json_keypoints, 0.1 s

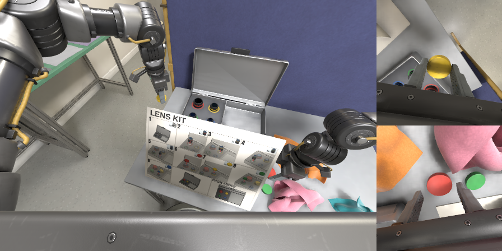R 314 -339 38, 5 17 -99, -96 29 0, 64. L 593 121 167, 0 0 -100, 92 39 0, 43. Base. Head 0 54. Camera 123 0 604, 58 0 -81, 0 -100 0
{"right": {"points": [308.3, -358.9, 156.4, 353.9, -351.3, 38.0, 273.9, -326.9, 38.3]}, "left": {"points": [592.5, 120.9, 287.4, 621.5, 133.2, 167.5, 563.6, 108.9, 167.4]}, "base": [0.0, 0.0, 0.000], "head": [0.002, 0.947]}

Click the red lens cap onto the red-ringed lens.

{"right": {"points": [308.3, -357.2, 139.2, 354.0, -349.5, 20.9, 274.0, -325.0, 21.1]}, "left": {"points": [592.3, 121.0, 287.4, 617.0, 131.4, 167.4, 568.1, 110.9, 167.3]}}
